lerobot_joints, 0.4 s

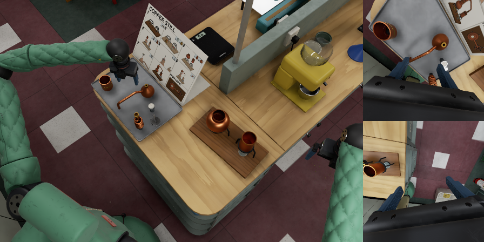R joints -10 119 26 88 119 -104 11, 639 -651 342, 0 0 -100, 0 -100 0, 110. L joints 118 48 -99 109 -69 95 -104, 697 196 174, 1 0 -100, 25 -97 0, 72. Torso joints 480. Camera 148 -387 1291, 39 22 -90, 47 -88 -1
{"right_j1.pos": -9.9, "right_j2.pos": 119.2, "right_j3.pos": 26.1, "right_j4.pos": 87.9, "right_j5.pos": 119.0, "right_j6.pos": -103.6, "right_j7.pos": 10.8, "right_grip.pos": 100, "left_j1.pos": 117.8, "left_j2.pos": 47.7, "left_j3.pos": -98.6, "left_j4.pos": 109.5, "left_j5.pos": -68.9, "left_j6.pos": 94.7, "left_j7.pos": -104.3, "left_grip.pos": 65, "t1.pos": 480.3}

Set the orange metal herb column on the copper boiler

{"right_j1.pos": -10.0, "right_j2.pos": 119.2, "right_j3.pos": 26.1, "right_j4.pos": 87.8, "right_j5.pos": 119.0, "right_j6.pos": -103.7, "right_j7.pos": 10.7, "right_grip.pos": 100, "left_j1.pos": 118.0, "left_j2.pos": 56.3, "left_j3.pos": -100.4, "left_j4.pos": 109.7, "left_j5.pos": -71.5, "left_j6.pos": 97.1, "left_j7.pos": -111.9, "left_grip.pos": 65, "t1.pos": 479.4}
